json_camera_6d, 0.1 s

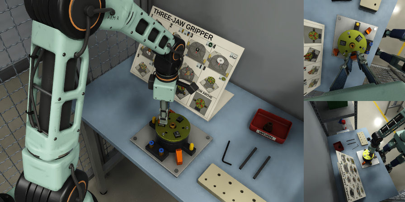R 42 49 947, 0 67 74, -21 72 -66, 17. Base. Camera 867, 1 -67 -74
{"arm": {"position": [0.042, 0.049, 0.947], "rotation": [0.977, 0.158, -0.141, -0.212, 0.721, -0.660], "gripper": 0.017}, "base": [0.000, 0.000, 0.000]}

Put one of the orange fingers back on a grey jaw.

{"arm": {"position": [0.042, 0.050, 0.949], "rotation": [0.977, 0.158, -0.141, -0.212, 0.721, -0.660], "gripper": 0.000}, "base": [0.000, 0.000, 0.000]}
